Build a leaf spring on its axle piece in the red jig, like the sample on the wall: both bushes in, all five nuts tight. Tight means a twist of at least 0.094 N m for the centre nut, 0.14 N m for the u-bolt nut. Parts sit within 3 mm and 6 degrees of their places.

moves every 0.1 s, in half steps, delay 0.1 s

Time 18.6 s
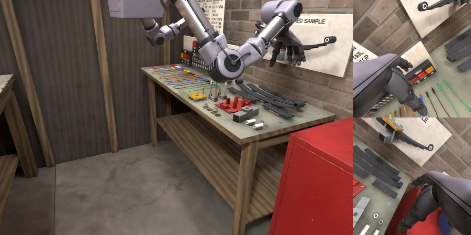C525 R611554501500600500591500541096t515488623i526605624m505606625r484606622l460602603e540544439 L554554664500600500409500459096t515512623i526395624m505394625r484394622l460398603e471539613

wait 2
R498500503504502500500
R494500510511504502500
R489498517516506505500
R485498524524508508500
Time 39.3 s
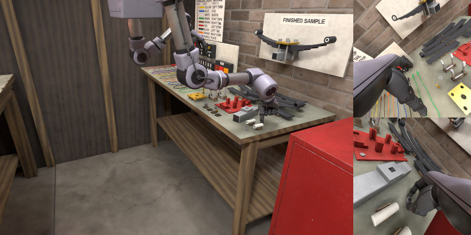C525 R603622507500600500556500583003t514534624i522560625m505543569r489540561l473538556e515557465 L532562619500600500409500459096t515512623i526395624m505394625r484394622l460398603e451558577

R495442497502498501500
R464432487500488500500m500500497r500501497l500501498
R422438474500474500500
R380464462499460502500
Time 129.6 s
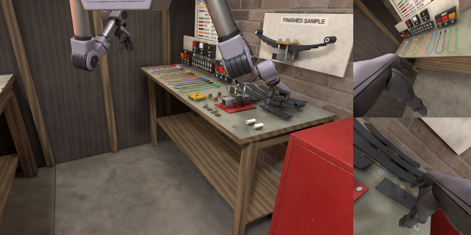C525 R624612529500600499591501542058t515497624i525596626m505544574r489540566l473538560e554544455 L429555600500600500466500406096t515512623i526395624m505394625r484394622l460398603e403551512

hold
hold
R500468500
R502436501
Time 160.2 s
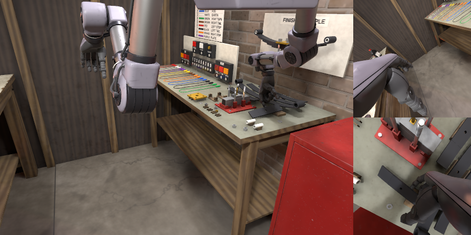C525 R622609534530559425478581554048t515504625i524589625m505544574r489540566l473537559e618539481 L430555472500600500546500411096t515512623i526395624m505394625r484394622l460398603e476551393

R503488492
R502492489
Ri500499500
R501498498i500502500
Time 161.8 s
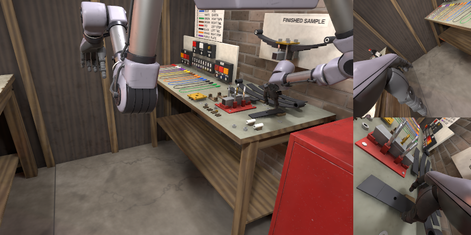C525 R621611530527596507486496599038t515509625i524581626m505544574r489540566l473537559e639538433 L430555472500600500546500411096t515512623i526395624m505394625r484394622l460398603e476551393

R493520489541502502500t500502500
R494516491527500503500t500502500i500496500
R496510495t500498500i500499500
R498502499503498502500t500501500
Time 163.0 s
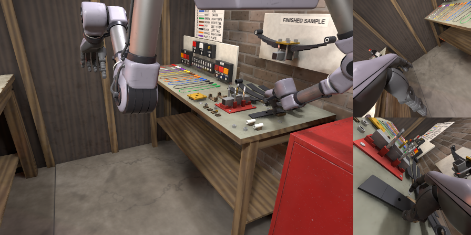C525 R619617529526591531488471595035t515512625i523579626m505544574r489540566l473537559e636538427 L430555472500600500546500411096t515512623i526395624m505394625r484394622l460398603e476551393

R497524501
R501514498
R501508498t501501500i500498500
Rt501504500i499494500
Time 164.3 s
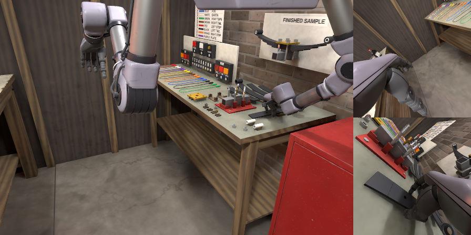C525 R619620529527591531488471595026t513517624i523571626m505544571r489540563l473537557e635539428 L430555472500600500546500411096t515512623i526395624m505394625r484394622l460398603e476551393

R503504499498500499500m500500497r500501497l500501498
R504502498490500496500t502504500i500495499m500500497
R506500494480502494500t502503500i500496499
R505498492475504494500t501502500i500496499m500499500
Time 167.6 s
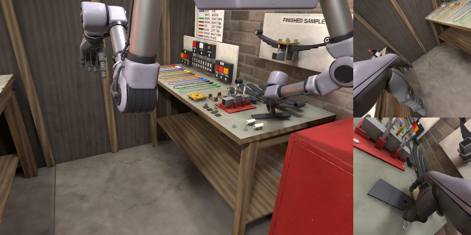C525 R618617521525597505515491599036t515512624i524581626m505544574r489540566l473537560e628542424 L430555472500600500546500411096t515512623i526395624m505394625r484394622l460398603e476551393

R499524497499500497500
R499528497
R500520500
R502512501
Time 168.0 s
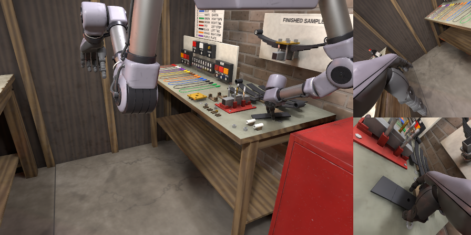C525 R618621521526596504515491599036t515512624i524581626m505544574r489540566l473537560e626543424 L430555472500600500546500411096t515512623i526395624m505394625r484394622l460398603e476551393

Rt501504500i500498500
R501506498t501507500i500495500
hold
Rt501505500i499495500
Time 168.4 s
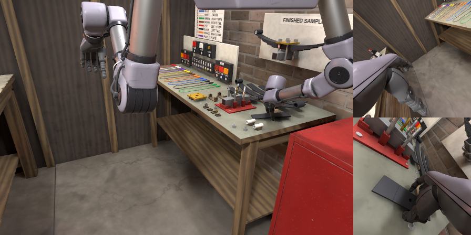C525 R617622521526597504515492599035t514511624i523578626m505544574r489540566l473537560e626543425 L430555472500600500546500411096t515512623i526395624m505394625r484394622l460398603e476551393

Ri499495500
Ri499495500
Rt501500500i499495500
Rt502505500i500495499
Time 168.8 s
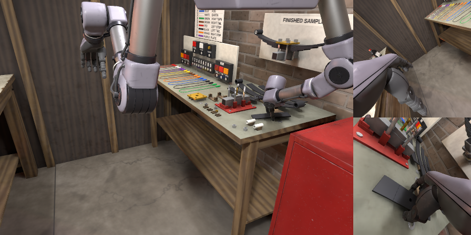C525 R617622521526597504515492599033t513511624i523573626m505544574r489540566l473537560e626543425 L430555472500600500546500411096t515512623i526395624m505394625r484394622l460398603e476551393

Rt502516498i499485496m500500498r500500498l500500498
Rt503530495i498475491m500500497r500500497l500500497
Rt504537491i497470488m500500497r500500497
Ri498473489m500500497r500500497l500500497
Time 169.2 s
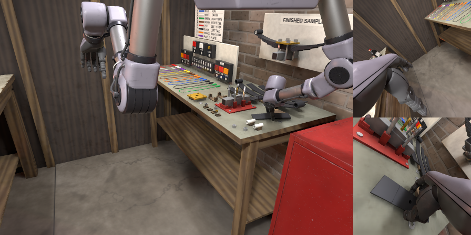C525 R617622520526597503515493599011t513524623i521555620m505544571r489540563l473537557e626543424 L430555472500600500546500411096t515512623i526395624m505394625r484394622l460398603e476551393

Rt505532489i499482493m500500497r500500497
Rt504523492i499484494m500500497l500500498
Ri498482492m500500497r500500497l500500498
Rt504522492i498479489m500500497l500501498
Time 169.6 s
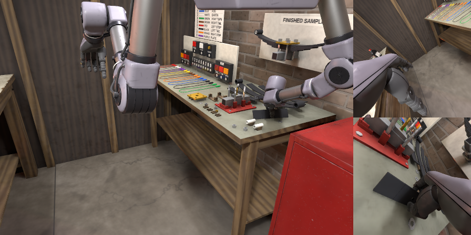C525 R618622521526596504515492599000t513535621i521551621m505544567r489540560l473537555e626543425 L430555472500600500546500411096t515512623i526395624m505394625r484394622l460398603e476551393

Rt505525491i498478488m500500497r500501497l500501498
Rt505522492i499481491m500500497l500501498
R503502499t504517495i499487494m500500497r500501498l500501498
R503502499t504513496i499490495m500501498r500501499
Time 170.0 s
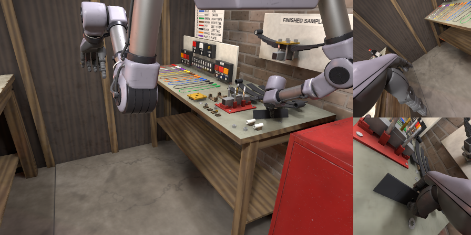C525 R618622520526596504515492599000t512535622i521550622m505544564r488541557l473539552e626543424 L430555472500600500546500411096t515512623i526395624m505394625r484394622l460398603e476551393

R502500501t503510497i499492496r500501499l500501499
R502496501t503508498i499494497r500502499l500501499
R502492501t503507499i500495498
R501490503t502503500i500497499
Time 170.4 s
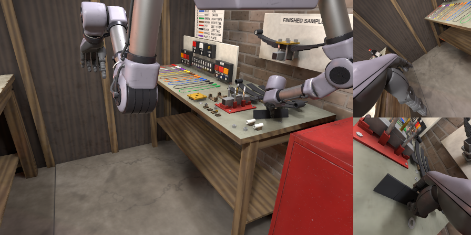C525 R618621520526596504515492599000t513535622i521551623m505545563r488543556l472540551e626543424 L430555472500600500546500411096t515512623i526395624m505394625r484394622l460398603e476551393

R499488502t501501500i500498500
R499490502t501502499i500497499
R500492500t500501500i500498499
Rt500502500i500497499
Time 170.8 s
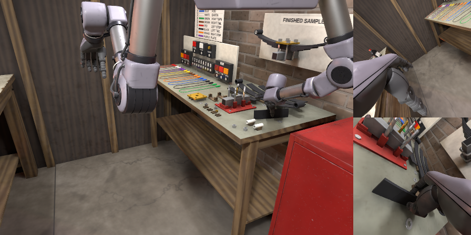C525 R618619521526596505515491599000t514535623i521551623m505545563r488543556l472540551e627543424 L430555472500600500546500411096t515512623i526395624m505394625r484394622l460398603e476551393

Rm500500501r500500501l500500501
R498498499i500498500
Rt500503499m500499501
R500500500
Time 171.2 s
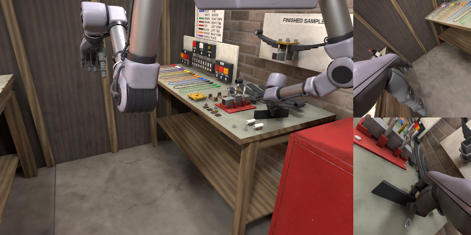C525 R618619521526596505515491599000t513535623i521550624m505545564r488543557l472540551e627543424 L430555472500600500546500411096t515512623i526395624m505394625r484394622l460398603e476551393

Rt500504499i500497499r500499500
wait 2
Rt500508498i499492497
Rt501513496i499487494
Rt501514496
Rt502515495i499485493m500501499r500501499
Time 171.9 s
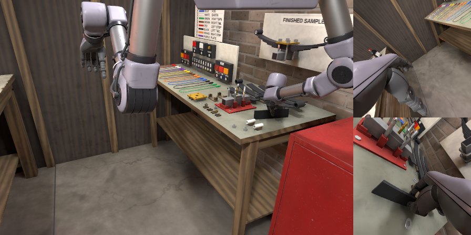C525 R618619521526596505515491599000t513537623i521549624m505544564r488542557l472540551e627543424 L430555472500600500546500411096t515512623i526395624m505394625r484394622l460398603e476551393

Rt502517493i499483491
Rt502519492i498480489l500500499
hold
R500492500t502519493i498480489
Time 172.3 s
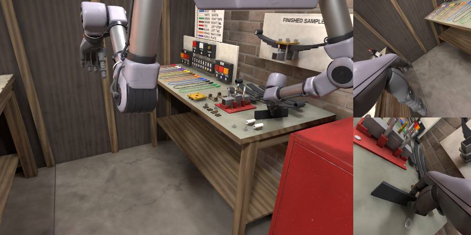C525 R618619520526596504515491599000t512538622i521548624m505545563r488543556l472540551e627543424 L430555472500600500546500411096t515512623i526395624m505394625r484394622l460398603e476551393

R500482500
R501474503
R498474506503498499500
R494478513509492501500
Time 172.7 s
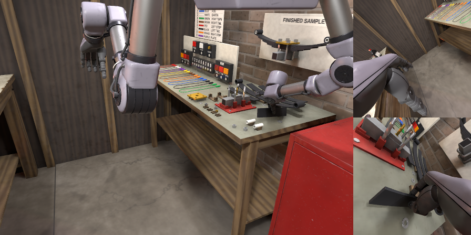C525 R618615521526596505514491599000t511539623i521548624m505545563r488543556l472540551e629542423 L430555472500600500546500411096t515512623i526395624m505394625r484394622l460398603e476551393

R493486519514484500500
R493492522517480499500
R494496520517480499500
R494498520519480500500
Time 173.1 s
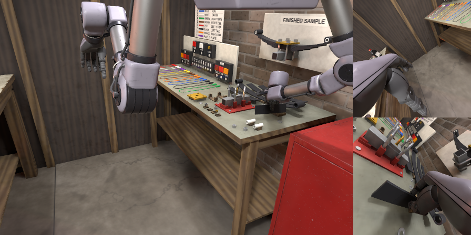C525 R616613525526595519503480598000t509540622i520546623m505545563r488543556l472540551e631540423 L430555472500600500546500411096t515512623i526395624m505394625r484394622l460398603e476551393

R495502518520480498500t507518493i498481490
R493502522520480498500t511516494i499485492
R493500522519482500500
R496502514519486503500t512517493i499484491
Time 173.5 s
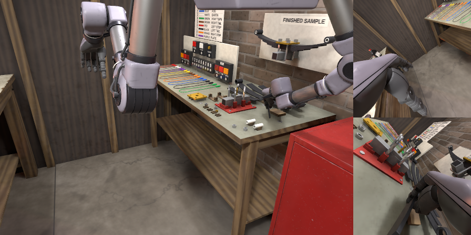C525 R615614530523591535489467594000t506542621i520543622m505545563r488543556l472540551e635539426 L430555472500600500546500411096t515512623i526395624m505394625r484394622l460398603e476551393

R500508504520490506500
R503512499517494506500
R504510498514496509500t513519493
hold
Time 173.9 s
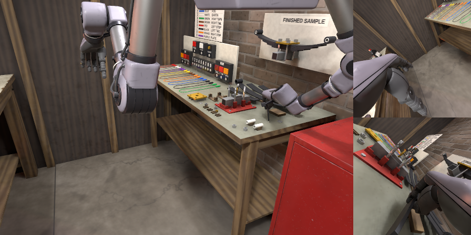C525 R615616531519587546486456589000t506542621i520543622m505545563r488543556l472540551e638537429 L430555472500600500546500411096t515512623i526395624m505394625r484394622l460398603e476551393

R503500499503498502500
hold
R500498500t514520492
R500500500t510515495i499488494
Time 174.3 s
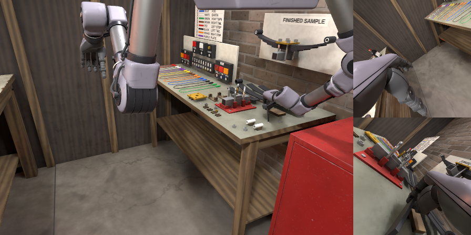C525 R615616531517586549485453587000t506542622i520543622m505545563r488543556l472540551e640537430 L430555472500600500546500411096t515512623i526395624m505394625r484394622l460398603e476551393

Rt504505499i500496498
R498498499t500499500i500500499
Ri500501500
Rt501500500
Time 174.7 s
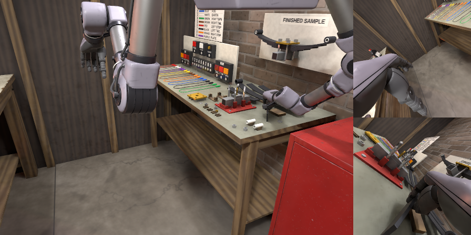C525 R615616531517586549485453587000t505539622i520544623m505545563r488543556l472540551e640537430 L430555472500600500546500411096t515512623i526395624m505394625r484394622l460398603e476551393

Rt501501500i500501500
Rt502501499i500501499
hold
hold
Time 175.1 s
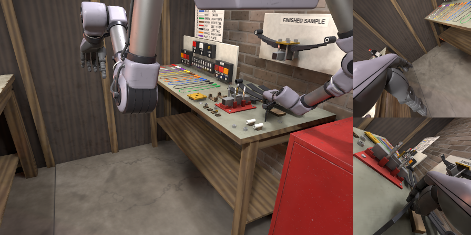C525 R615616531517586549485453587000t505537622i520547623m505545563r488543556l472540551e640537430 L430555472500600500546500411096t515512623i526395624m505394625r484394622l460398603e476551393

Rt502502499
Ri500499499
hold
Rt502502500
Rt511499503i501509503m500498511r501497510l501498509
Rt510499502i500506502
Rt509504500i500501500m500499507r500498507l500499506
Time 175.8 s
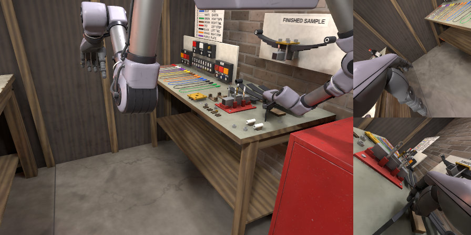C525 R615616531517586549485453587000t509536623i521552624m505544568r489541560l473538555e640537430 L430555472500600500546500411096t515512623i526395624m505394625r484394622l460398603e476551393

Rt505510497i499491496m500500498r500501498l500501498
Rt504508498i499491497m500500497r500500497l500500497
R500500496t503509497i499490497m500500497r500500497l500500498
R499500490t504510497i499490496m500500497r500500497l500500498
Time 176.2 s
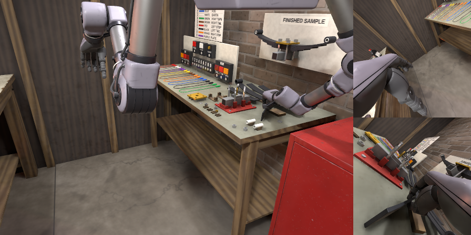C525 R615616531517586549485453587000t512536623i521553624m505543570r489541562l473538556e640537430 L430555472500600500546500411096t515512623i526395624m505394625r484394622l460398603e476551393

R497502486m500500497
R497504486t503508498i499493497m500500497r500501497l500500498
R499504487t503506498i499495498m500500497r500501497l500501498
R499504487i500496499m500500497l500501498
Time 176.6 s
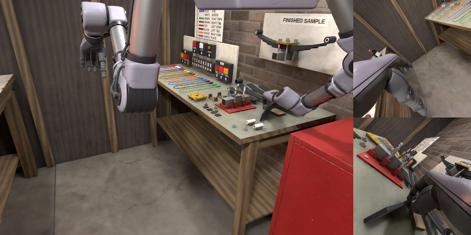C525 R614616528517586549485453587000t512537623i521552624m505543566r488541558l473538554e640536428 L430555472500600500546500411096t515512623i526395624m505394625r484394622l460398603e476551393

Rt503505499m500501498r500501498l500501498
Rt503504499i500496499
Rr500501500
Rt503502500i500498499m500500501r500500501l500500501
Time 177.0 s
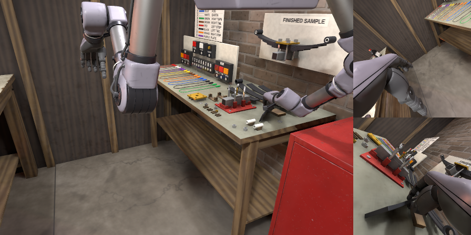C525 R614616527517586549485453587000t512537623i521552625m505544564r488542556l472539552e640536427 L430555472500600500546500411096t515512623i526395624m505394625r484394622l460398603e476551393

R501502498t502501500i500499500
R504502493492498497500t501501500l500500501
R507500488485496493500t500500499i500501500m500500499r500500499l500500499
R510498488482496491500m500500499
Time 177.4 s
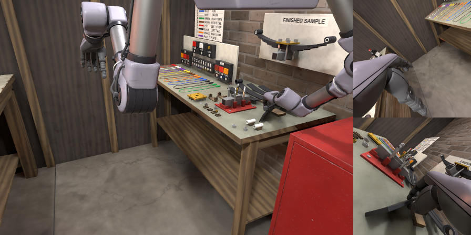C525 R615617526517587546484456589000t512536624i521554626m505544565r488542557l472539553e641535426 L430555472500600500546500411096t515512623i526395624m505394625r484394622l460398603e476551393

R511498486482496491500t500502500i500497499
R511498486480494490500t501502500i500497499
R511498486481494488500t501500500i500499499
R509498489483496489500t502496499i501506499m500500502r500499502l500500501
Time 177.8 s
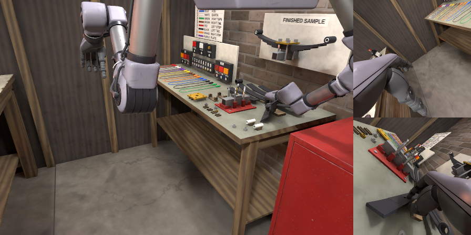C525 R617617523521591535478470593000t511535624i521553625m505544564r488542556l472539551e641534424 L430555472500600500546500411096t515512623i526395624m505394625r484394622l460398603e476551393

R509498489483496489500t502498500i501505500m500499506r500499505l500499504
R512498489482496491500t502495501i501507501m500500506r500498506
R510500488482496491500t502496501i501505501m500500506r500498506l500499505
R509500489483496489500t502493501i501507501m500500505r500499505l500499504
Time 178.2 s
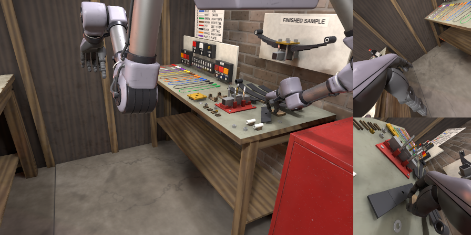C525 R620616520526594524474483595006t514531624i522560625m505544569r489541561l473538555e640534421 L430555472500600500546500411096t515512623i526395624m505394625r484394622l460398603e476551393

R506498490485496490500t501491500i501509500l500499504
R504498493490496494500t500489500i501510500r500500502
Rt500488500i501511500m500500501r500500501
Rt500488500i501511500
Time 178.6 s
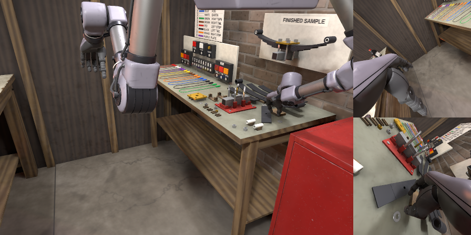C525 R621616518530594516470493595022t515521624i523571626m505543573r489540565l473537559e640534421 L430555472500600500546500411096t515512623i526395624m505394625r484394622l460398603e476551393

R500500500t500490500i501510500
Rt500495500
hold
hold
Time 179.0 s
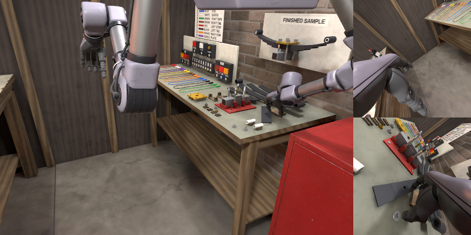C525 R621616518531594516470493595038t515510624i524582626m505543574r489540566l473537560e640534421 L430555472500600500546500411096t515512623i526395624m505394625r484394622l460398603e476551393

hold
R500496500
R501492498
R503492499
hold
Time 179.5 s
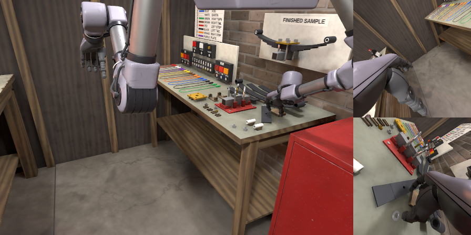C525 R621615518531594516470493595038t515510624i524582626m505543574r489540566l473537560e641533421 L430555472500600500546500411096t515512623i526395624m505394625r484394622l460398603e476551393

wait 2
Ri500501500
Rt500495501i501507501
Rt500487501i501515501
Rt500481499i502519499
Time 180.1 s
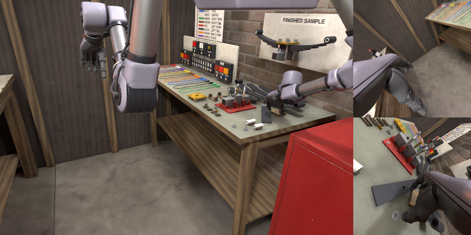C525 R621615518531594516470493595043t515507625i524586626m505543574r489540566l473537560e641533421 L430555472500600500546500411096t515512623i526395624m505394625r484394622l460398603e476551393

Rt500483498i501515498
hold
hold
hold
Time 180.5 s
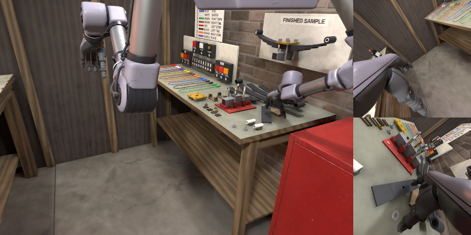C525 R621615518531594516470493595071t515488623i526605625m505543574r489540566l473537560e641533421 L430555472500600500546500411096t515512623i526395624m505394625r484394622l460398603e476551393

hold
R494504506499486497500t501504501i500497501
R491506511498470496500t501508502i500496501
R489506514496460495500t500520504i499485504m500500498r500500498l500500498
R490504515496460495500t500504500i500499500m500500501r500500501l500501500
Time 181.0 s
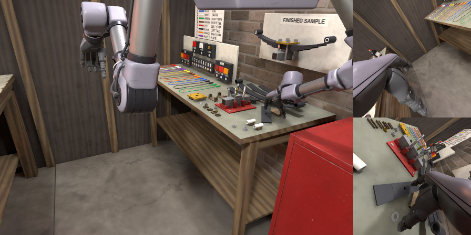C525 R620616519530593519457495590064t515493624i525601626m505543574r489540566l473537559e642533423 L430555472500600500546500411096t515512623i526395624m505394625r484394622l460398603e476551393

R488504516498460496500t500502499i500498499m500500501r500500501l500500501
R489504517498460496500t500498498i500499498l500500501
R489506517496460495500t500502499i500495498
R489506517497460493500t500505499i499493498
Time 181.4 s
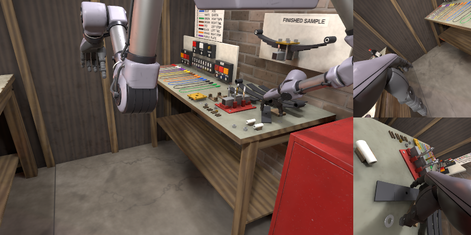C525 R618617522527593525436498577056t515499624i525595626m505543574r489540566l473538560e644533426 L430555472500600500546500411096t515512623i526395624m505394625r484394622l460398603e476551393

R488506519497460493500t500506497i499491494
R489506517496462495500t500507494
R491512514495468497500t500505493i500495493
R494514510497476498500t500504493i500496493
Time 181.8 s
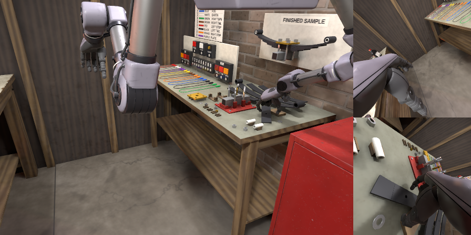C525 R615618527523592530416503553042t515507620i524584620m505543575r489540566l473538560e647532434 L430555472500600500546500411096t515512623i526395624m505394625r484394622l460398603e476551393

R497512505498486499500t500504494i500496494
R499506502t500507499i500494499m500500499r500500499l500500499
Rt500514498i499488498m500500497r500500497l500500497
Rt500501500i500500499m500500499r500501500l500500501
